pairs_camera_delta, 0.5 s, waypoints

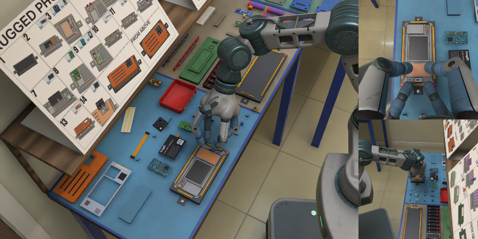R 91 59 1167, -19 86 47, -27 -50 82, 36, tips 0 -27 157, 29 0 157, 0 28 158, -28 0 157. Base. Camera 1061, -8 -58 -81

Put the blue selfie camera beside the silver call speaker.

position x=+72 y=-73 z=+48 rotation rx=-0.3 ry=-2.0 rz=-2.7 grip=-29 thumb thumb_x=+0 thumb_y=+11 thumb_z=+0 index index_x=-12 index_y=+0 index_z=-1 middle middle_x=+0 middle_y=-14 middle_z=-1 ring ring_x=+12 ring_y=+0 ring_z=-1 | base forward=+0 left=+0 turn_left=+0.0
